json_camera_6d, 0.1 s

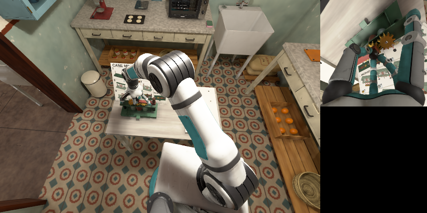R -158 -48 930, 0 50 87, 8 -87 49, 21, tips 0 -19 146, 100 -33 140, 11 15 146, -11 14 147, -89 -29 145. Base. Camera 926, 0 -50 -87
{"arm": {"position": [-0.158, -0.048, 0.930], "rotation": [-0.997, -0.072, 0.039, 0.082, -0.866, 0.494], "gripper": 0.021, "thumb": [0.000, -0.019, 0.146], "index": [0.100, -0.033, 0.140], "middle": [0.011, 0.015, 0.146], "ring": [-0.011, 0.014, 0.147], "little": [-0.089, -0.029, 0.145]}, "base": [0.000, 0.000, 0.000]}

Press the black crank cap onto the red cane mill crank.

{"arm": {"position": [-0.157, -0.048, 0.929], "rotation": [-0.997, -0.072, 0.040, 0.082, -0.865, 0.495], "gripper": 0.027, "thumb": [0.000, -0.023, 0.145], "index": [0.100, -0.034, 0.140], "middle": [0.014, 0.019, 0.146], "ring": [-0.013, 0.018, 0.146], "little": [-0.091, -0.030, 0.144]}, "base": [0.000, 0.000, 0.000]}
